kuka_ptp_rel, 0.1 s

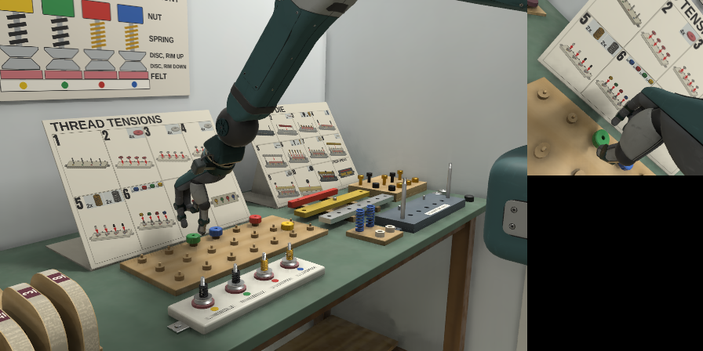R joints -5 62 79 1 0, 745 69 56, 2 0 -100, 100 8 2, 23, tips 15 20 125, 15 74 126, 6 43 74. Torso joints 701. Camera -17 574 341, 72 -66 -20, -68 -74 0

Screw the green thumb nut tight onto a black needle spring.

PTP_REL {A1 0.00, A2 0.58, A3 -0.30, A4 -0.29, A5 0.00}
GRIP(23.5)
